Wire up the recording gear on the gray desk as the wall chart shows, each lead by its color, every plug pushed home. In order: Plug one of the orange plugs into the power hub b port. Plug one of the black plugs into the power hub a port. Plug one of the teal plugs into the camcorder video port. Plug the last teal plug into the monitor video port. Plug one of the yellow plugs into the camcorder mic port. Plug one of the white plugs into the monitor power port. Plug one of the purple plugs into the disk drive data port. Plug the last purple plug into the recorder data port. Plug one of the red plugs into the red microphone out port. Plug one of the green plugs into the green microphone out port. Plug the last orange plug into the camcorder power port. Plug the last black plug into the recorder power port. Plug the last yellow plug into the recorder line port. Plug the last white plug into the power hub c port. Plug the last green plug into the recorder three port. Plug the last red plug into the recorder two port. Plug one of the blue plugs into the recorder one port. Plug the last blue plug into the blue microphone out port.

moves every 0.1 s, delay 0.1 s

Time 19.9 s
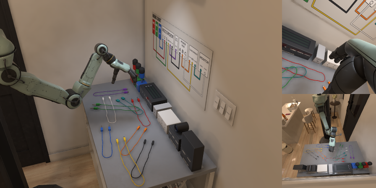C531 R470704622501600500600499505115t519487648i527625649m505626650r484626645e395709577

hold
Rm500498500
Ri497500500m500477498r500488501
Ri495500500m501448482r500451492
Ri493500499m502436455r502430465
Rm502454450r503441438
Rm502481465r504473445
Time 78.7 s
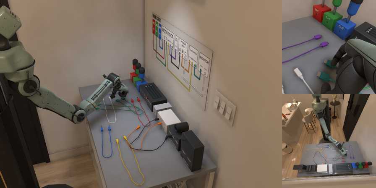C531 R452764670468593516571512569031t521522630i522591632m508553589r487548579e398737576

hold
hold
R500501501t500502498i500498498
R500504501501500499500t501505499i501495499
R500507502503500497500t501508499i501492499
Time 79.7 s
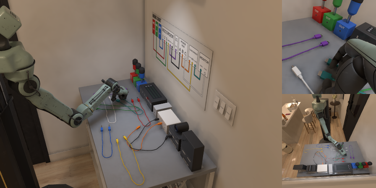C531 R452770672475594523572503569017t522531629i523581630m508553589r487548579e393741573

R500502500t500501500i500499500
Rt500505499i501494498m500500498r500500498
Rt500502500i500500501m500499500r500500501
R500500500t500502500i500499500r500500501
Ri500503501
R500500500m500500501
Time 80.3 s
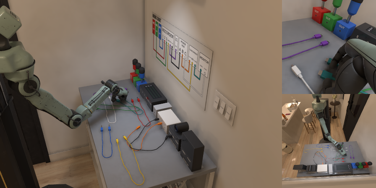C531 R452771672476594525572500569015t522532628i523579630m508552589r487548580e392742571

R500501500
R500503500
R500504500
R501504501
R501505501
R501504501501500499500
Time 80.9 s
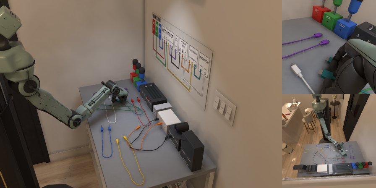C531 R452773672476594525572500569015t522532628i523581630m508552590r487548580e392742571

R500504501
hold
R500501500
hold
R499500499
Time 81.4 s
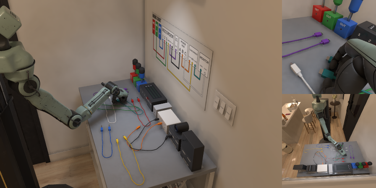C531 R452775673477594525572499569015t522532628i523581630m508552590r487548580e392742571

R498500498i499500500
R498500498
R497501497
R497501497
R497501497
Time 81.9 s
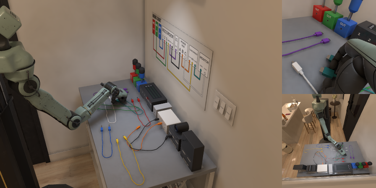C531 R451775672477594526572499569015t522532628i523581630m508552590r487548580e391743570

R498500498
R498500498
hold
hold
R501501501
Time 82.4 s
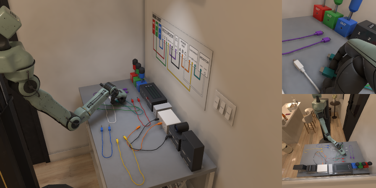C531 R450775670477594525572499569015t522532628i523581630m508552590r487548580e390744569

R501502501
hold
R500501501
hold
hold
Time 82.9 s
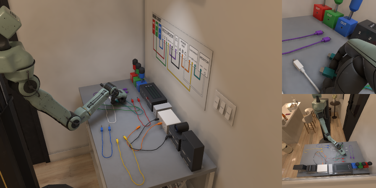C531 R450776671477594525572499569015t522532628i523581630m508552590r487548580e390744569

hold
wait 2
R500501500
hold
R500502500
hold
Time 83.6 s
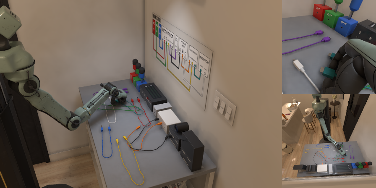C531 R451776671477594525572499569015t522532628i523581630m508552590r487548580e390744569

hold
hold
Rt500504500i501496500
Rt500505500i501495500
hold
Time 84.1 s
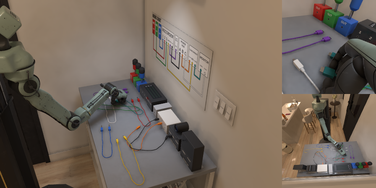C531 R451776671477594525572499569013t522534628i523579630m508552590r487548580e390744569

Ri500495500
Ri500495500
Rt500501500i500498500
Rt500501499i500497499m500500499r500500499
R500501500t501507497i502493496m500500496r500500497
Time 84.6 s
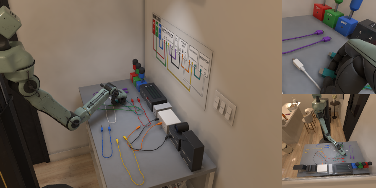C531 R451776671477594525572499569008t522536629i524574631m508552590r487548580e390744569

Rt501511496i502489495r500500496
R500501499t501511496i502489495m500500496
R500502499m500500496r500500497
R500502500m500500496r500500497
Rm500500496r500500497
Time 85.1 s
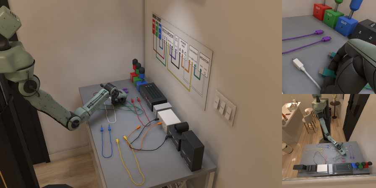C531 R451776671477594526572499569006t522538628i524573630m508552584r487548575e390744569

Rm500500496r500501497
Ri502489495m500500496r500501497
hold
Rm500501497r500501497
hold
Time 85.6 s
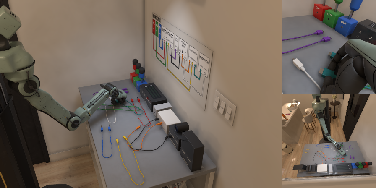C531 R451776671477594526572498569006t523538628i524573630m508552578r487549571e390744569

R500501500
Rm500501499r500501498
R500502500
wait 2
R500499500
R500495500
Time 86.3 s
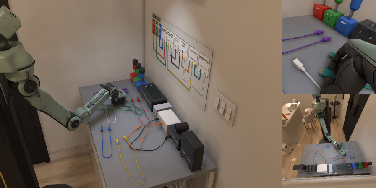C531 R451776671477594526572499569007t523538628i524573630m508554576r487551567e390744569

R500489500
R500483500
R500479501502501502500
R499478501504501504500
R499478501506502506500
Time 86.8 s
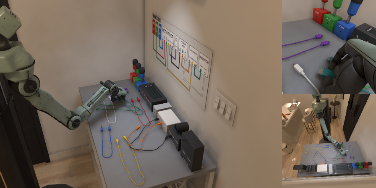C531 R450770671476593527573499569007t522538628i524573631m508554576r487551567e391743570

R500477501507503507500
R499477500508502507500
R499478501508502507500
R499479501508503507500
R499478501508503507500
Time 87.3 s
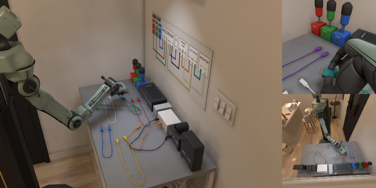C531 R450757672467585540576499565007t522538628i524573631m508554576r487551567e393742569

R499479501508503508500
R499479501508503508500
R499479501508503507500
R499479502508503507500
R498478502508502507500
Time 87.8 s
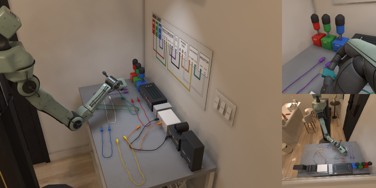C531 R449745673460574553580500561007t522538628i524573631m508554576r487551567e394743567

R498478501508502507500
R499479501508503507500
R499479501508503507500
R498479501508503507500
R498479502508503507500
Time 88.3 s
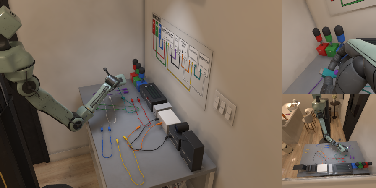C531 R448731675453558567583502556007t522538628i524573631m508554576r487551567e395743566

R498479502508503507500
R498479501508502507500
R498482501507502507500
R498484501506502506500
R498489501505502504500
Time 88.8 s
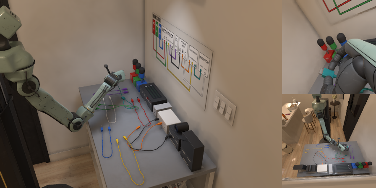C531 R447719676451541577585505552007t522538628i524573631m508554576r487551567e395743565

R499493501503501502500
hold
hold
hold
R501498499501501501500
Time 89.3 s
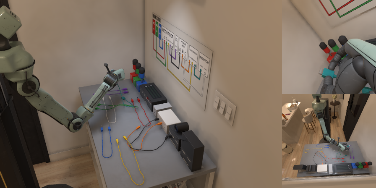C531 R446715677450535580586506551007t522538628i524573631m508554576r487551567e395743565

R501496498
R503493496501502500500
R505489494502503500500
R506487493502503501500
R506485493502503501500
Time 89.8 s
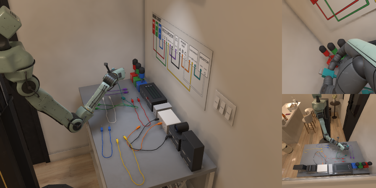C531 R448712675453533582587506548007t522538628i524573631m508554576r487551567e395743565

R506484493503504501500
R507485493503504501500
R507485493503503502500
R506485493503503502500
R506485492503504501500
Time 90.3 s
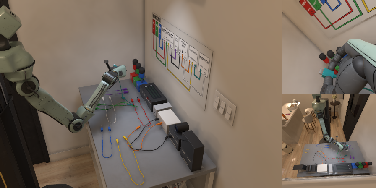C531 R452703671458527587591506542007t522538628i524573631m508554576r487551567e396743564

R507484492502504501500
R507485493502504501500
R507485493503504501500
R507485493503503501500
R506484493503503501500
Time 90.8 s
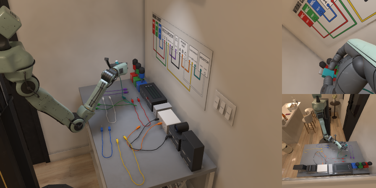C531 R456694667464521591593506535007t522538628i524573631m508554576r487551567e398742564

R506484493503504501500
R507485493503504501500
R507485492502504501500
R507485492502504501500
R506484493503504501500
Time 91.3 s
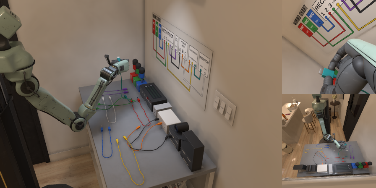C531 R460686663470517594595506529007t522538628i524573631m508554576r487551567e400741564

R506484493503504501500
R506484493503503501500
R506485493503503501500
R506486493502503501500
R505488494502503501500
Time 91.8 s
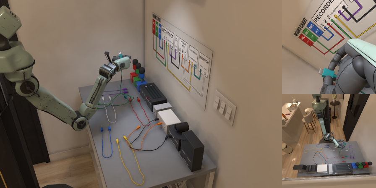C531 R464677659477511597597507522007t522538628i524573631m508554576r487551567e403740564

R504491496502503501500
R502495498
hold
R500499500
hold
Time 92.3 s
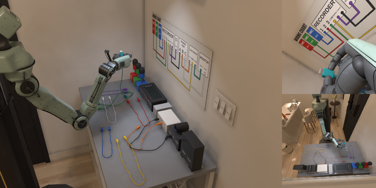C531 R466673657480508598598507519007t522538628i524573631m508554576r487551567e404739565

R500500500
hold
hold
hold
R501498500
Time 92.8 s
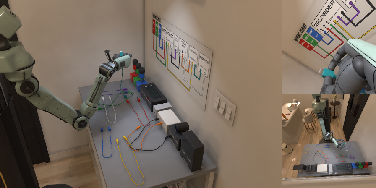C531 R466673657480508598598507519007t522538628i524573631m508554576r487551567e404739565

R502495500
R503492499500501500500
R504489499
R504485500501501500500
R505483500501501500500
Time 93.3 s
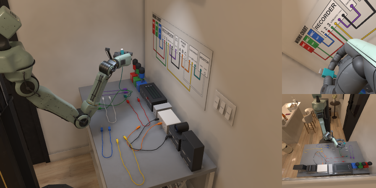C531 R467670657481508598598508519007t522538628i524573631m508554576r487551567e406737566

R506484499501501500500
R506483499501502500500
R505483499
R505483499500501500500
R506484499501502500500
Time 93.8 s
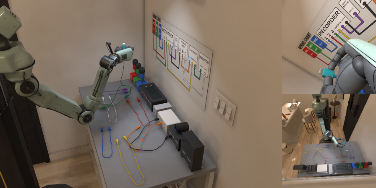C531 R470660657483507598598507516007t522538628i524573631m508554576r487551567e412732569

R506483499501502500500
R506483500
R506483500501501500500
R506483499501502500500
R505483498
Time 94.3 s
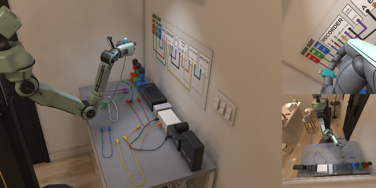C531 R474650657486505599599507514007t522538628i524573631m508554576r487551567e417726572

R505485498501501500500
R505487499501502501500
R504491500
R501494500
hold
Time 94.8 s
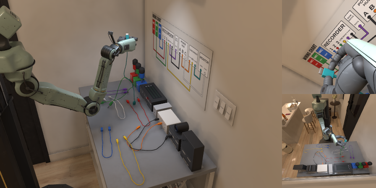C531 R477643656488504599599508511007t522538628i524573631m508554576r487551567e421721574

hold
hold
hold
R500499500
hold
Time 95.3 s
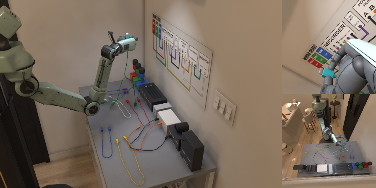C531 R476643656488504599599508511007t522538628i524573631m508554576r487551567e421720574

hold
R500500500
R500499500
R501495499
R502489498500501500500
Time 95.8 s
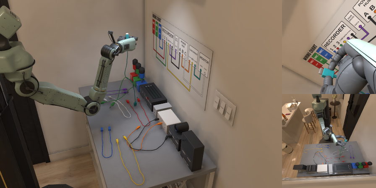C531 R477642656488504599599508511007t522538628i524573631m508554576r487551567e422720575

R505480497500503499500
R507471497500504499500
R508464496500505500500
R509460495500506500500
R509459494500505500500
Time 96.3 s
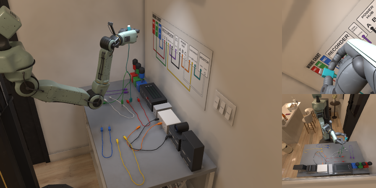C531 R480628655495504600600507505007t522538628i524573631m508554576r487551567e427711578

R509459494500505500500
R509462495500506500500
R507467497500505500500
R504477498500503500500
R502486498500502499500
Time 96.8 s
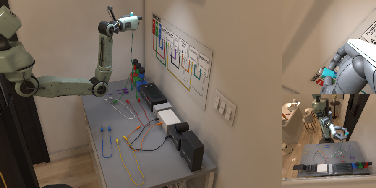C531 R485609652503504600600508496007t522538628i524573631m508554576r487551567e435692584

R502493499
R501498500501501500500
hold
R499500500
hold
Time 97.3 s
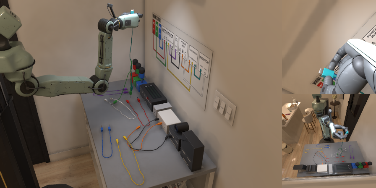C531 R486605652506503600600507494007t522538628i524573631m508554576r487551567e435689585

hold
hold
hold
hold
hold
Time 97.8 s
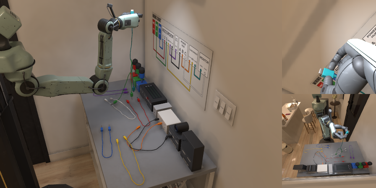C531 R486605652506503600600507494007t522538628i524573631m508554576r487551567e435689585

hold
hold
hold
hold
hold
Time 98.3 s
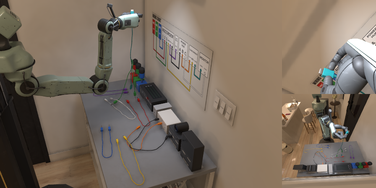C531 R486605652506503600600507494007t522538628i524573631m508554576r487551567e435689585

hold
hold
hold
hold
hold
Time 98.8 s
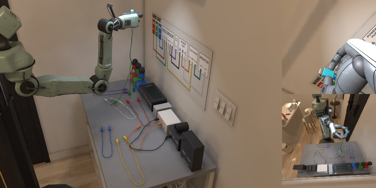C531 R486605652506503600600507494007t522538628i524573631m508554576r487551567e435689585

hold
hold
hold
hold
hold
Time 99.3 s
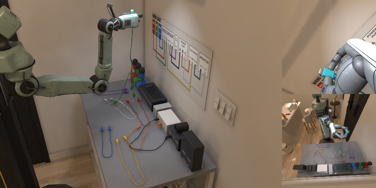C531 R486605652506503600600507494007t522538628i524573631m508554576r487551567e435689585

hold
hold
hold
hold
hold
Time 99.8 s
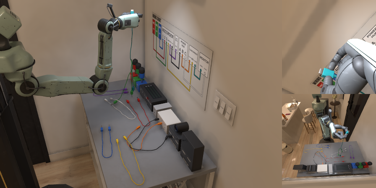C531 R486605652506503600600507494007t522538628i524573631m508554576r487551567e435689585

hold
hold
hold
hold
hold
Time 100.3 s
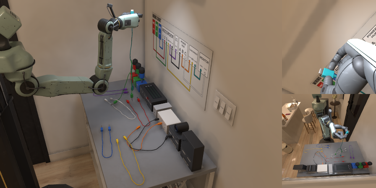C531 R486605652506503600600507494007t522538628i524573631m508554576r487551567e435689585

hold
hold
hold
hold
hold
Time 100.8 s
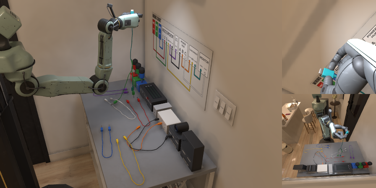C531 R486605652506503600600507494007t522538628i524573631m508554576r487551567e435689585

hold
hold
hold
hold
hold
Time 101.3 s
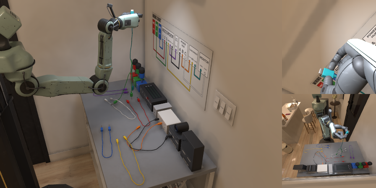C531 R486605652506503600600507494007t522538628i524573631m508554576r487551567e435689585

hold
hold
R500471500
R500442500
R498432498
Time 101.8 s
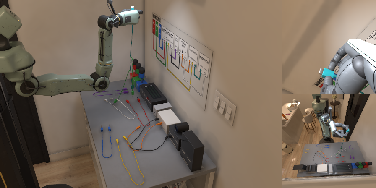C531 R486600652506503600600507494007t522538628i524573631m508554576r487551567e437685586

R498443498
R499470499500500500500
R501503500
R502537500
R501559499
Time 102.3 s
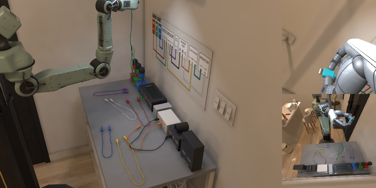C531 R486582652505503600600507494007t522538628i524572631m508554576r487551567e440665588

R499566499
R499530499
R499474500
R499440499
R499439498
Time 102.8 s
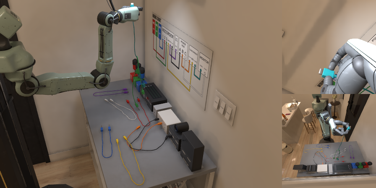C531 R486592652505503600600507494007t522538628i524572631m508554576r487551567e438681586

R499484499
R500538500
R502565502
R501552501
R499499500
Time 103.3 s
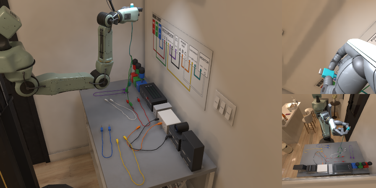C531 R486596651506503600600507494007t522538628i524572631m508554576r487551567e438681586

R498450498
R498433498t502511496r500501500
R499464499
R501520500
R503559501
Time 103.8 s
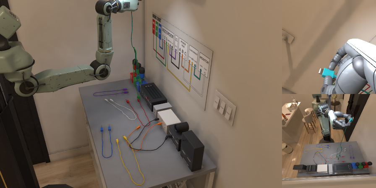C531 R485583651505503600600507495006t523538628i524572631m508554576r487552567e440667587

R502565502
R500522500
R498466499
R498436498
R499439498
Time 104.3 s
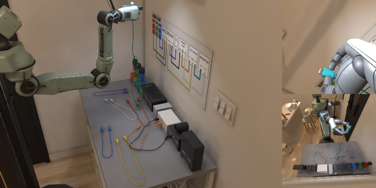C531 R486590652505503600600507495006t523538628i524572631m508554576r487552567e438680586

R500465499
R501497500
R501532500
R501556500
R501544500
